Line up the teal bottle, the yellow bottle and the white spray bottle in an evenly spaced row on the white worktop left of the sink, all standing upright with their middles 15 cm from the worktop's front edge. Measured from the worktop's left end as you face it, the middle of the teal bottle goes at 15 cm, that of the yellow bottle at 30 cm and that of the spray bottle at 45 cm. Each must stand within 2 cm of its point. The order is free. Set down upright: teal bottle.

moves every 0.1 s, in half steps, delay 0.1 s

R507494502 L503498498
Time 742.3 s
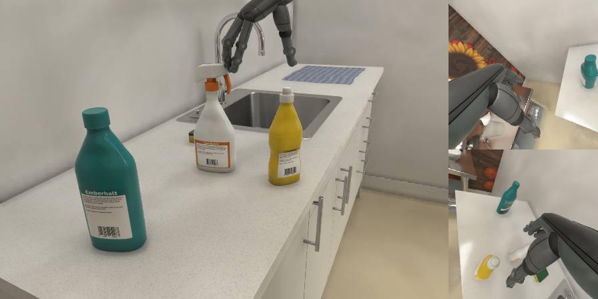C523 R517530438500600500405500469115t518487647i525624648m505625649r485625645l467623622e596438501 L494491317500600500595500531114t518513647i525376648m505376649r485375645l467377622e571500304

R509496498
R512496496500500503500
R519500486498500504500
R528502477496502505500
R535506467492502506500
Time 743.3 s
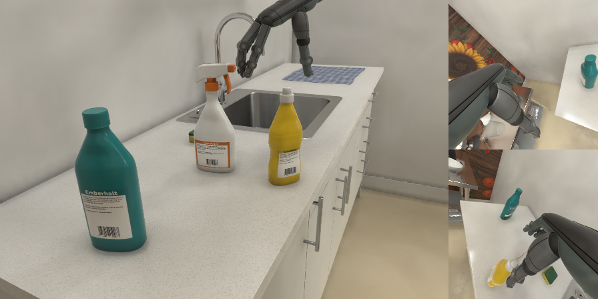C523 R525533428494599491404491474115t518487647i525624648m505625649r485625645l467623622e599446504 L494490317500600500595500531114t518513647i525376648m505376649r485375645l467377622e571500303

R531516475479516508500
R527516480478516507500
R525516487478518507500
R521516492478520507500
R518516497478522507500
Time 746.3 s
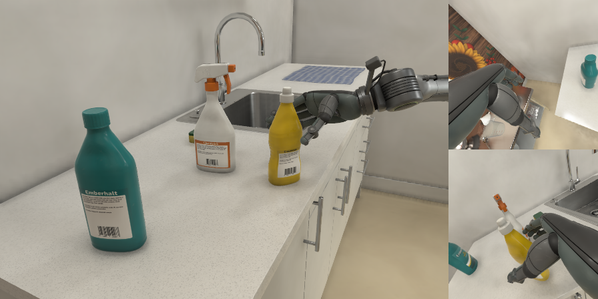C523 R531567432421546460453495588104t518495648i525615649m505618649r485617645l467620624e664548466 L495491317500600500595500531114t518513647i525376648m505376649r485375645l467377622e571500304

R506520495490516503500t500512501i500493501m500497500l500496502
R505514496492512503500t500501500i500501500m500499500l500501500
Rt500503500i500499500m500498500l500499501
R503502498498504501500t500494499i500503499l501498501
hold
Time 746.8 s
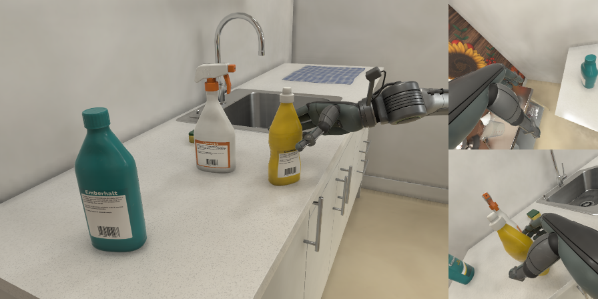C523 R531571432416542465461500592094t518502649i525612650m505614649r485614645l467617626e666554455 L494491317500600500595500531114t518513647i525376648m505376649r485375645l467377622e571500304

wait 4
R504496499
R504494499
hold
R503496498
hold
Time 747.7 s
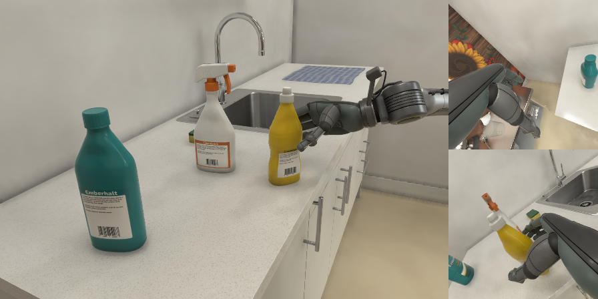C523 R531571432416542466462500592098t518498648i525614649m505614649r485614645l467615626e667554455 L494491317500600500595500531114t518513647i525376648m505376649r485375645l467377622e571500304

hold
Rt500503500i500497500m500498500r500498500l500498501
Rt500506500i500494500m500495500r500495500l500496502
Rt500506500i500494500m500495500r500495500
Rt500506500i500494500m500495500r500495500l500496502
Rt500506500i500494500m500495500r500495500l500497501
Rt500505500i500494500m500495500r500495500l500496502
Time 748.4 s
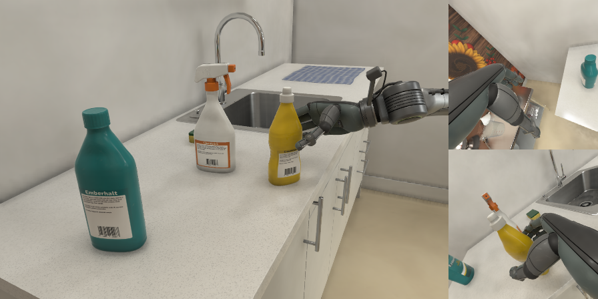C523 R531571432416542466462500592084t518505648i525606649m505608649r485608645l467610629e667554454 L494491317500600500595500531114t518513647i525376648m505376649r485375645l467377622e571500304

Rt500505500i500494500m500495500r500495500l500495501
Rt500505500i500494500m500495500r500495500l500496500
Rt500505500i500495500m500495500r500495500l500496500
Rt500505500i500495500m500495500r500495500l500496500
Rt500505500i500495500m500495500r500495500l500495500
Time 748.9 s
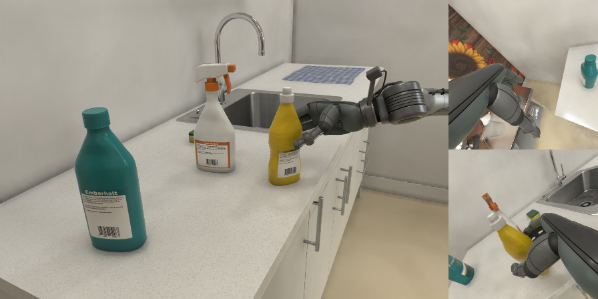C523 R531571432416542466462500592067t518513648i525596649m505599649r485600645l468602630e667554454 L494491317500600500595500531114t518513647i525376648m505376649r485375645l467377622e571500304

Ri500495500m500495500r500495500l500496500
Rt500504500i500495500m500495500r500495500l500496500
Rt500504500i500495500m500495500r500495500l500496500
Rt500504500i500501500m500495500r500495500l500496500
Rt500504500m500495500r500495500l500496500
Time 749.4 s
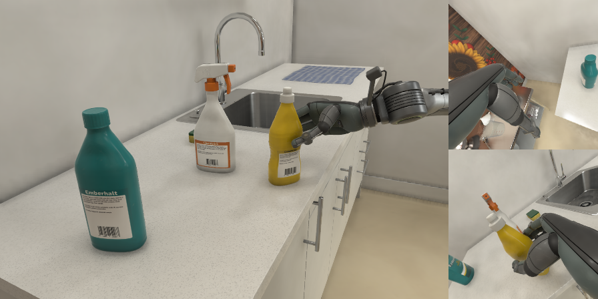C523 R531571432416542466462500592053t518520648i525590649m505591649r485592645l468594630e667554455 L494491317500600500595500531114t518513647i525376648m505376649r485375645l467377622e571500304

Rt500504500m500495500r500495500l500496500
Rt500504500m499500500r500495500l500496500
Rt500504500m500501500r500495500l500496500
Rt500506499i500496500m500497499r500499500
Rt501518496i500490499m500492498r500497499
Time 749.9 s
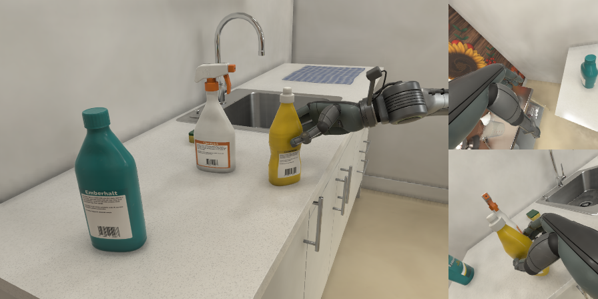C523 R531571432416542466462500592049t518525648i525592649m505590649r485585645l467588630e667554455 L494491317500600500595500531114t518513647i525376648m505376649r485375645l467377622e571500304

Rt502529492i500484497m500490497r500495499
Rt502530491i500485497m500490497
Rt503531491i499484497m501488497l500499500
Rl500498500
Rr500495499
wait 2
R503492498
R502484496
R498474494500502500500
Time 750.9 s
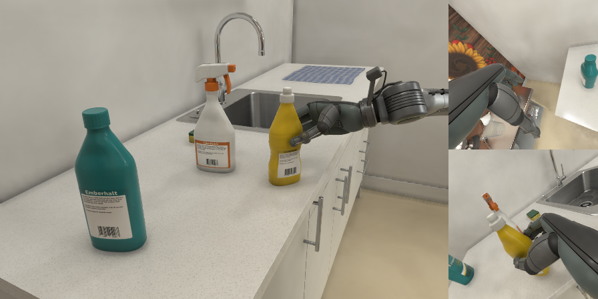C523 R531571432416542466462500592044t518527648i524588649m505588649r485584645l467585630e667555454 L494491317500600500595500531114t518513647i525376648m505376649r485375645l467377622e571500304

R490462487500504500500
R480456477500510500500
R470452463498514501500
R456458448498522501500
R445464436501526502500
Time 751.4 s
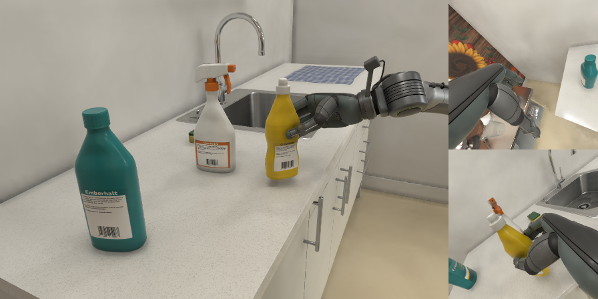C523 R528565429415543469466500594044t518527648i524588649m505588649r485584645l467585630e661558451 L494490317500600500595500531114t518513647i525376648m505376649r485375645l467377622e571500304

R437474432501530502500
R434482432501530502500
R434488435500530500500
R434492435500530500500t502531491r501495499
R435492433500530500500
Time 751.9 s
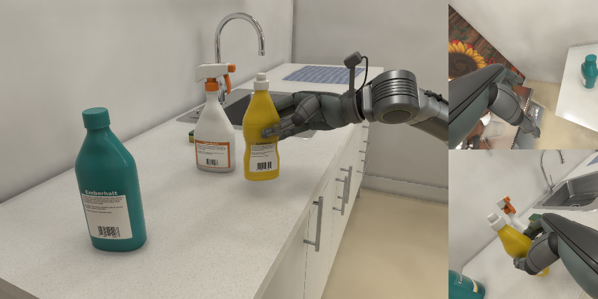C523 R515560417410543487486500599044t518527648i524588649m505588649r485584645l467585630e643571420 L494491317500600500595500531114t518513647i525376648m505376649r485375645l467377622e571500304

R436492431498530501500
R439494431501528502500
R442500436501528502500
R448508444500524500500
R454514452498522501500
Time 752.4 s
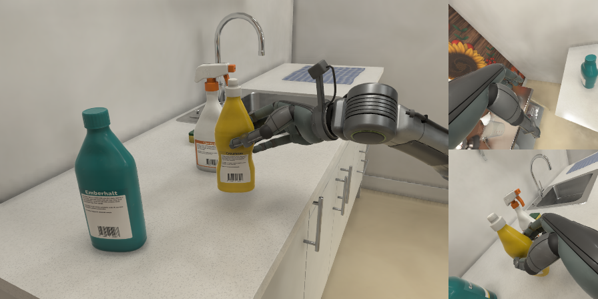C523 R501560404410542507507500600044t518527648i524588649m505588649r485584645l467585630e624572394 L494491317500600500595500531114t518513647i525376648m505376649r485375645l467377622e571500304

R463520460498516501500
R473524467500514500500
R482524476
R491522484500506500500
R498516491
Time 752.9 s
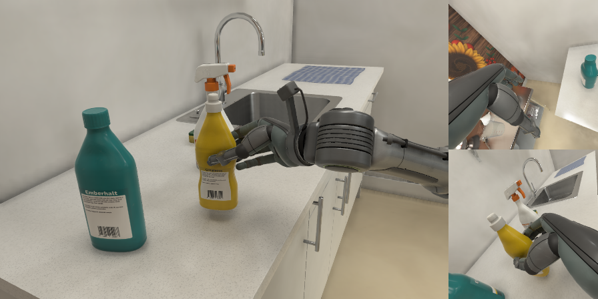C523 R493565397411542518520500598044t518527648i524588649m505588649r485584645l467585630e613569385 L494491317500600500595500531114t518513647i525376648m505376649r485375645l467377622e571500304

R502510496
R503504498
hold
hold
Rt501532491i500485497
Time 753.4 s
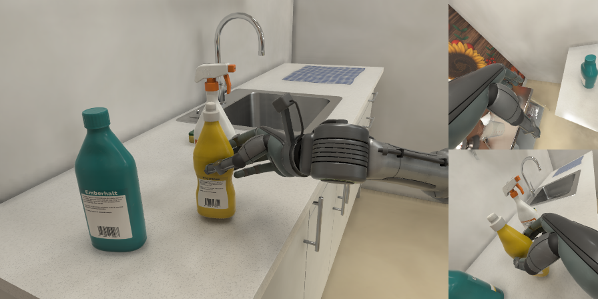C523 R492568396411542519521500598044t518527648i524588649m505588649r485584645l467585630e612569385 L494491317500600500595500531114t518513647i525376648m505376649r485375645l467377622e571500304

hold
hold
R505498496
R505504496
R505506496
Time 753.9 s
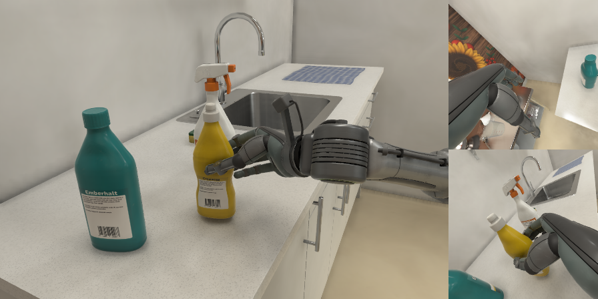C523 R492569396411542519521500598044t518527648i524588649m505588649r485584645l467585630e612569385 L494491317500600500595500531114t518513647i525376648m505376649r485375645l467377622e571500304

R503508498
R504504499
R504504499
hold
hold
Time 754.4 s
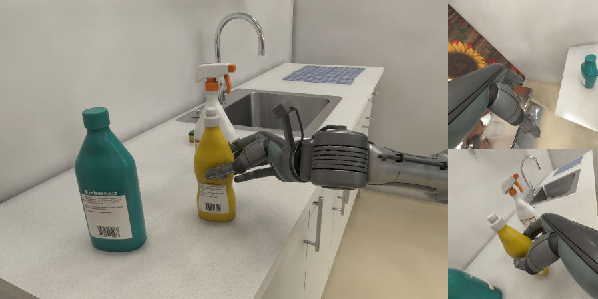C523 R492571396411542519521500598044t518527648i524588649m505588649r485584645l467585630e613569385 L494491317500600500595500531114t518513647i525376648m505376649r485375645l467377622e571500304

hold
R503498498t500516497i500492499m500494499r500497499
Rt499500500i499500500m500499500r500499500
Rt500499500i500501500m500501500r500501500l500501500
Ri500501500
Ri500501500m500501500r500502500l500502500
Rt500500499i500501500m500501500l500502500
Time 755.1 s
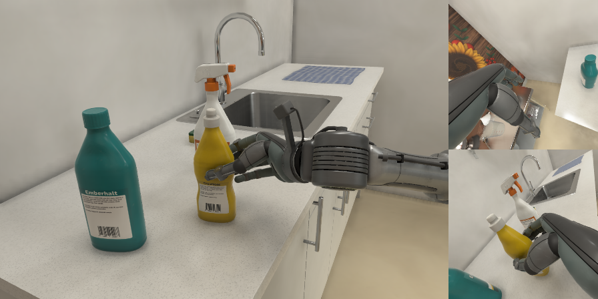C523 R492571396411542519521500598048t518524648i524590649m505590649r485586645l467587630e613569385 L494491317500600500595500531114t518513647i525376648m505376649r485375645l467377622e571500304

Rt500496500i500505500m500505500r500505500l500506500
Rt500489500i500508500m500508500r500510500l500510500
Rt500488500i500510500m500510500r500512500l500512500
Rt500489500i501511500m500510500r500512500l500513500
Rt500490500i501511500m500510500r500511500l500511499
Rt500491500i500510500m500509500r500510500l500508498
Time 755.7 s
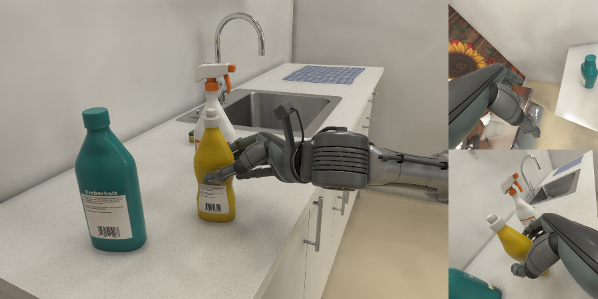C523 R492571396411542519521500598075t518510648i525604649m504603649r485601645l467605630e613569385 L494491317500600500595500531114t518513647i525376648m505376649r485375645l467377622e571500304

Ri500505500l500505498
Ri500501500m500502500l500503499
Ri500498500
hold
hold
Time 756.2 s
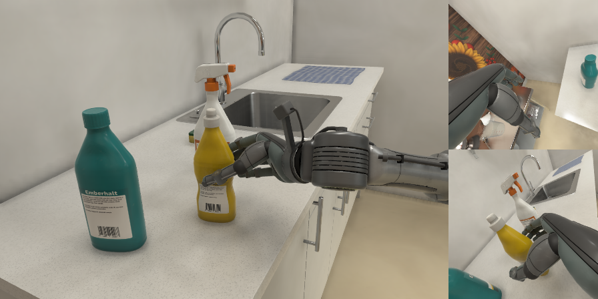C523 R492571396411542519521500598089t518503648i525609649m504609649r485609645l467611628e613569385 L494491317500600500595500531114t518513647i525376648m505376649r485375645l467377622e571500304

hold
R502492499t500499500i500501500r500501500l500501500
R500484497502500499500t500498500m500501500r500502500l500501499
R499472498500500497500t500498500i500502500m500502500r500502500l500502499
R500462497501498494500
R499450498502498493500t500496500i500504500m500504500r500504500l499506497
R499440498501496492500t500499500i500501500m500501500r500502500l499504498
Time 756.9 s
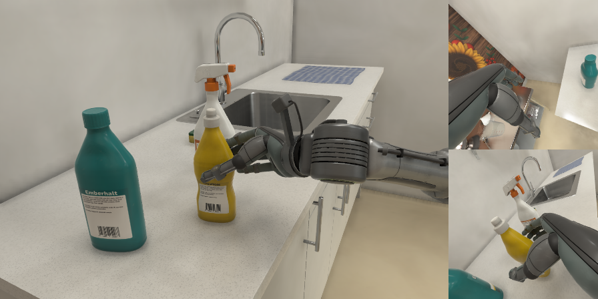C523 R492568396412544519521500598092t518501648i525611649m504611649r485611645l468610629e611569385 L494491317500600500595500531114t518513647i525376648m505376649r485375645l467377622e571500304

R494428499503496490500t500496500i500504500m500504500r500504500l499507497
R492420503502496489500
R490414503503494488500
R487414502503494488500
R483414498505494486500l500502499
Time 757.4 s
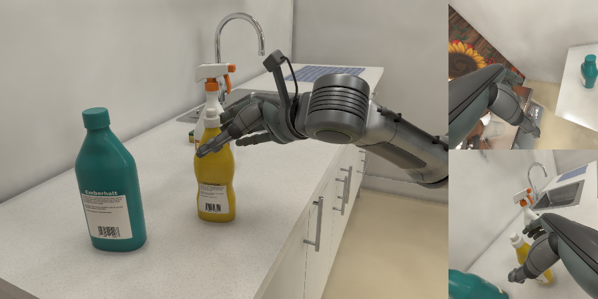C523 R491554396415550517518497598102t518496648i525616649m504615650r485616645l467615627e604567385 L494491317500600500595500531114t518513647i525376648m505376649r485375645l467377622e571500304

R476414495505496486500
R467416492505496486500
R457420489503498488500
R448432484502496489500
R440444480499496488500
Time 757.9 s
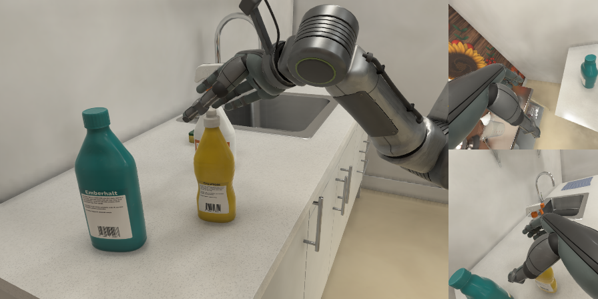C523 R485537395420558516514492599103t518496648i525616649m504616649r485616645l467615627e587561386 L494491317500600500595500531114t518513647i525376648m505376649r485375645l467377622e571500304

R434460472497494490500
R431476464494494489500
R432494459493492490500
R435508456491492492500
R441522457490492493500
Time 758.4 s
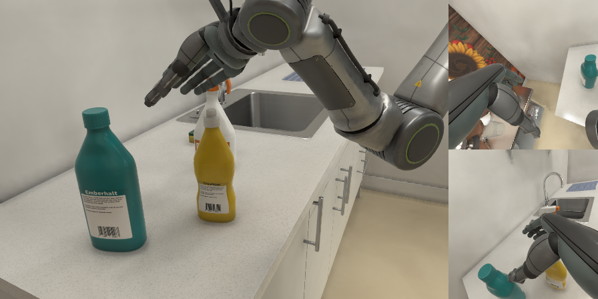C523 R471530389424564511509493599103t518496648i525616649m504616649r485616645l467615627e569551386 L494491317500600500595500531114t518513647i525376648m505376649r485375645l467377622e571500304

R446532461490494493500
R449546465492496493500
R453556470494498495500
R460566473496502495500
R467568472496504495500
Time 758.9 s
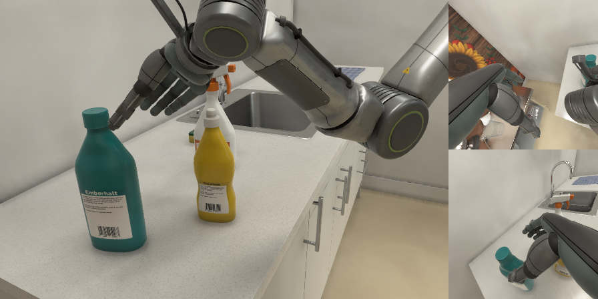C523 R458538381428569505506499600103t518496648i525616649m504616649r485616645l467615627e562546385 L494491317500600500595500531114t518513647i525376648m505376649r485375645l467377622e571500304

R472566476499504496500
R477562480500504497500t500501500i500499500m500499500r500499500l500501499
R479556486500504497500
R483552490500506497500t500501500i500499500
R486544495l499503499
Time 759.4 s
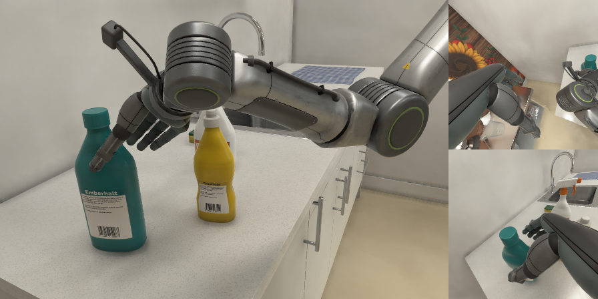C523 R452552376430571507509499600101t518497648i525615649m504615649r485615645l468612627e560543381 L494491317500600500595500531114t518513647i525376648m505376649r485375645l467377622e571500304

R492538499499504498500t500501500i500499500m500499500
R493528500
R494522502
R496516501500502500500
R497510500
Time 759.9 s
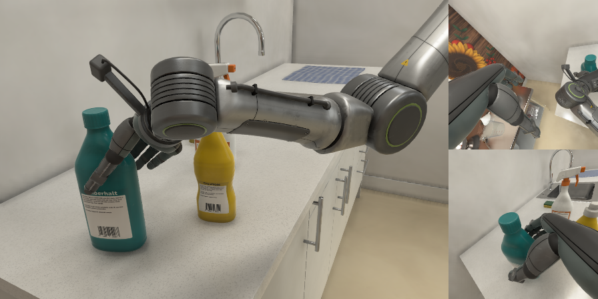C523 R449561376431572509512500599099t518498648i525614649m504614649r485615645l467615626e559542380 L494491317500600500595500531114t518513647i525376648m505376649r485375645l467377622e572500304

R499504498
R502500499
hold
hold
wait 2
Rt500504500i500497500m500497500r500497500l500497501
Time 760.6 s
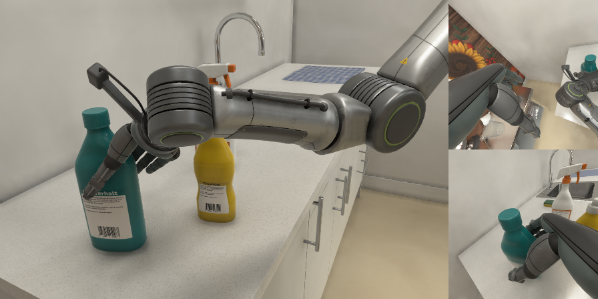C523 R448563377431572509513500599099t518498648i525614649m504614649r485615645l467615626e558541380 L494491317500600500595500531114t518513647i525376648m505376649r485375645l467377622e571500304

Rt500506500i500496500m500496500r500496500l500496502
Ri500496500m500496500r500496500l500498501
Rt500505500i500495500m500495500r500496500l500498501
Rt500505500i500495500m500495500r500496500l500497501
Rt500505500i500496500m500495500r500496500l500496502
Rt500505500i500495500m500495500r500496500
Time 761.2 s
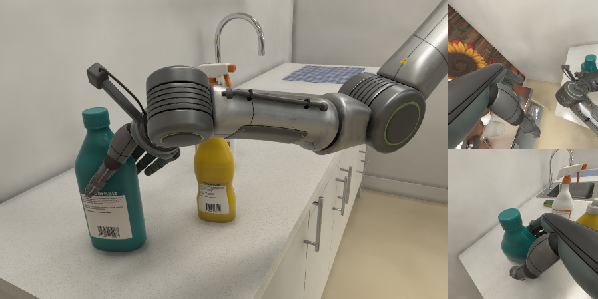C523 R448563377431572509513500599083t518506648i525606649m504607649r485609645l467610629e558541380 L494491317500600500595500531114t518513647i525376648m505376649r485375645l467377622e571500304

Rt500504500i500495500m500495500r500496500l500495501
Rt500504500i500495500m500495500r500495500l500495500
Rt500504500i500495500m500495500r500495500l500498500
Rt500504500i500495500m500495500r500495500l499502499
Rt500504500i500495500m500495500r500495500l499504498
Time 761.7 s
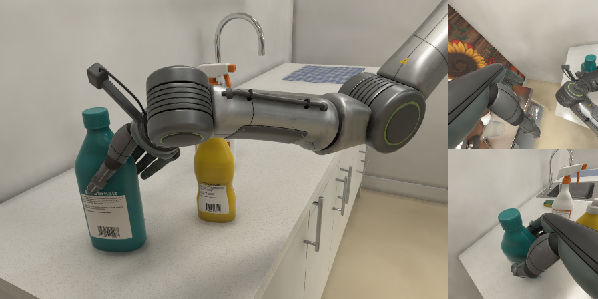C523 R448563377431572509513500599069t518512648i525599649m504599650r485602645l468599632e558541380 L494491317500600500595500531114t518513647i525376648m505376649r485375645l467377622e571500304

Rt500504500i500495500m500494500r500495500l499504498
Rt500504500i500501500m500498500r500495500l499504498
Rt500504500i500502500m500500499r500495500l499509498
Rt500504500r500495500
Rt500505499i500495499m500496499r500495500
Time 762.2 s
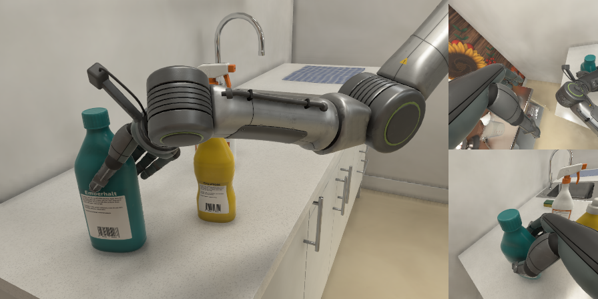C523 R448563377431572509513500599060t518518648i525596649m504595649r485594645l468600632e558541380 L494491317500600500595500531114t518513647i525376648m505376649r485375645l467377622e571500304

Rt501517498i500488499m500492499r500497499l500503499
Rt502529494i500483498m501489498r501495499l500501500
Rt502532493i500483498m501489498r501495499
Rt502533492i499482497m500488498
Rt502533492m500488498
Rl500499500
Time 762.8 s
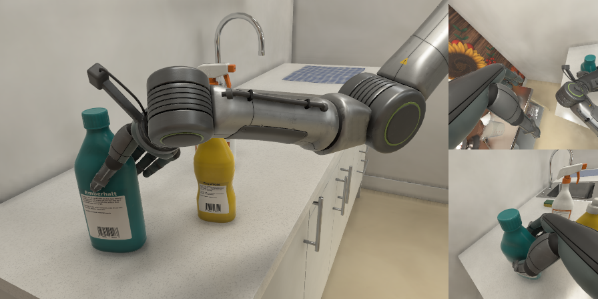C523 R448563377431572509513499599055t518520648i525593649m504593649r485591645l467606630e558541380 L494491317500600500595500531114t518513647i525376648m505376649r485375645l467377622e571500304

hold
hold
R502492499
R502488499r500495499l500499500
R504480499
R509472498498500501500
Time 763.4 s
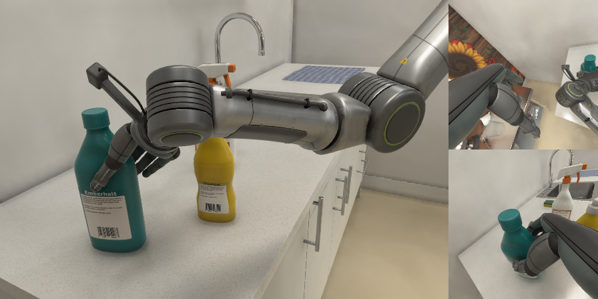C523 R448563377431572509513499599055t518520648i525593649m504593649r485591645l468604630e558541380 L494491317500600500595500531114t518513647i525376648m505376649r485375645l467377622e571500304

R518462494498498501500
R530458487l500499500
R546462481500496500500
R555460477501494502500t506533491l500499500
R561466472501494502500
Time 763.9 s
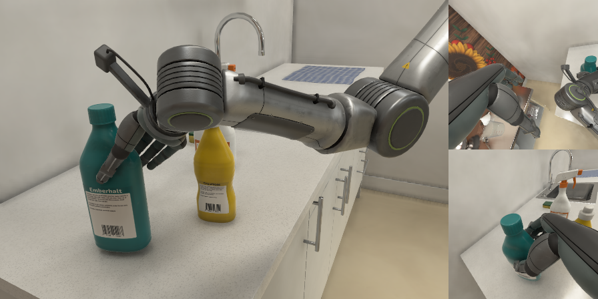C523 R452557375431572507511500599055t515520648i524593649m504592649r485590644l467603630e560543380 L494491317500600500595500531114t518513647i525376648m505376649r485375645l467377622e571500304

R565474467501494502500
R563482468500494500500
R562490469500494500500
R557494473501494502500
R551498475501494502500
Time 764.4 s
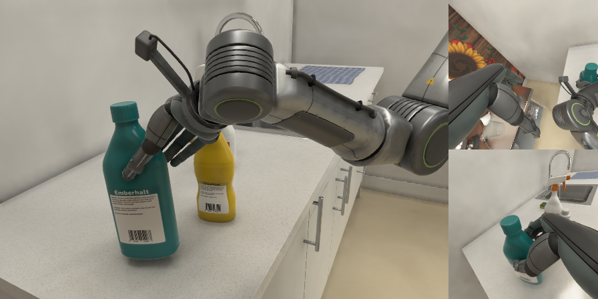C523 R464555369431572504506500600054t517521648i524593649m504593650r485590644l467602630e570549375 L494491317500600500595500531114t518513647i525376648m505376649r485375645l467377622e571500304

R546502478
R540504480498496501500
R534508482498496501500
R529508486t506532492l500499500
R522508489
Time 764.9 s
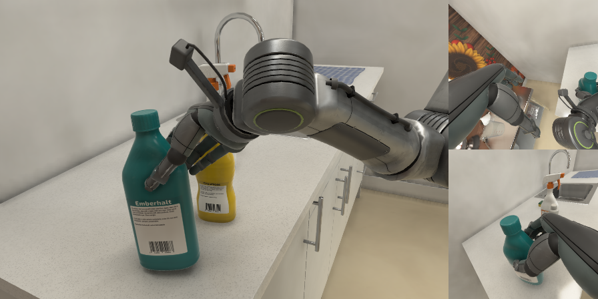C523 R472557365431572502503500600054t517521648i524593649m504593650r485590644l467602630e579553371 L494491317500600500595500531114t518513647i525376648m505376649r485375645l467377622e571500304

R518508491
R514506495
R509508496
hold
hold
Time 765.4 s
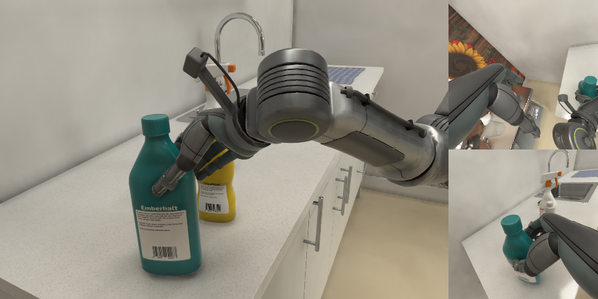C523 R475558364430571502502500600054t519521648i525593649m504592649r485589644l467601630e583555369 L495490317500600500595500531114t518513647i525376648m505376649r485375645l467377622e571500304

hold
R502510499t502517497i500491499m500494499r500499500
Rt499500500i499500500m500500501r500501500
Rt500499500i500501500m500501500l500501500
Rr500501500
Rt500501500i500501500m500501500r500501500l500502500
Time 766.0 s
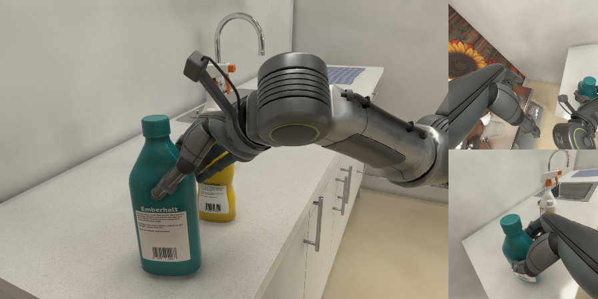C523 R475559363430571501502500600059t519518648i525594649m505593650r485590644l467602630e583555369 L495491317500600500595500531114t518513647i525376648m505376649r485375645l467377622e571500304

Rt500501500i500501500m500502500r500502500l500502500
R503498500t500497500i500505500m500505500r500506500l500505499
Rt499492499i500508500m500508499r500509500l500507498
Rt499488499i500510500m500509499r500511500l500509497
Rt499487500i500510500m500510500r500511500l500509497
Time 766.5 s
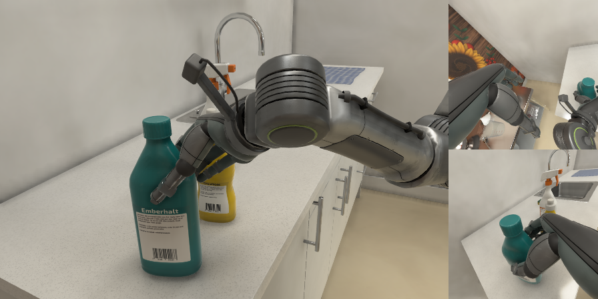C523 R474560364430572501502500600073t518511648i525601649m505600649r485598644l467609629e583555370 L494491317500600500595500531114t518513647i525376648m505376649r485375645l467377622e571500304

Rt499487500i500511500m500510500r500511500l500509496
Rt500491500i500511500m500510500r500511500l500508496
Rt500494500i500510500m500510500r500510500l499507496
Rr500507500
Ri500501500m500503500l500502499
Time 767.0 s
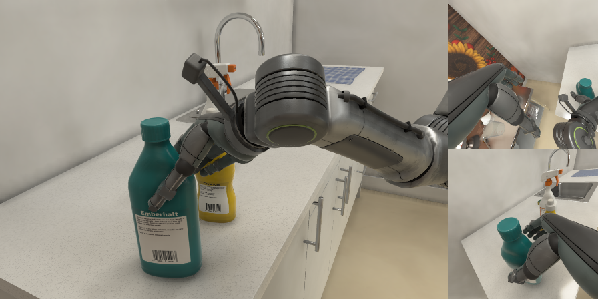C523 R474560364430572501502500600106t517494648i525619649m504617649r485616644l467621624e583555370 L494491317500600500595500531114t518513647i525376648m505376649r485375645l467377622e571500304

Ri500498500
Ri500498500l500502499
hold
Rl500499501
Rl500498501
Rl500498501
Rl500498501
R504496499t500499501i500501500m500501500r500502500l500499500
R506492498500498500500t500497500i500503500m500503500r500504500l500501500
R509486498498496501500r500503500l500501500
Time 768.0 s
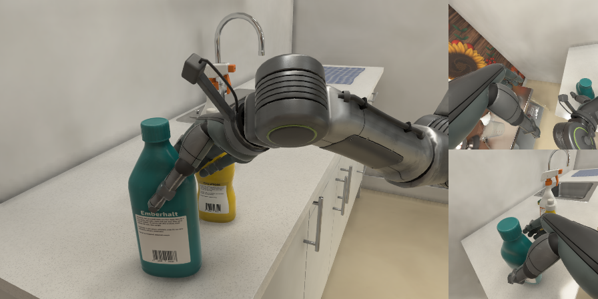C523 R474560364430572501502500600108t517493648i525618649m504618649r485618644l467619624e583555370 L494491317500600500595500531114t518513647i525376648m505376649r485375645l467377622e571500304

R513476500495496504500l500499501
R520466503494496505500l500499500
R525452507492496506500l500501500
R529442509492494506500t501503500i500498500m500499500r500498500l500499500
R532432509492494509500t501503501i500499500m501500500r500497500
